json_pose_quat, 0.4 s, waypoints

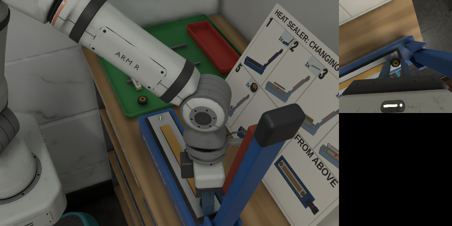R 398 -359 90, -1 -14 -99, -43 -89 13, 28. Base. Camera 157 -687 717, 32 63 -70, 89 -46 -1
{"arm": {"position": [0.398, -0.359, 0.090], "rotation": [0.068, 0.973, -0.219, 0.008], "gripper": 0.028}, "base": [0.000, 0.000, 0.000]}

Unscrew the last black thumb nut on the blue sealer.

{"arm": {"position": [0.398, -0.359, 0.091], "rotation": [0.069, 0.992, 0.108, -0.015], "gripper": 0.022}}
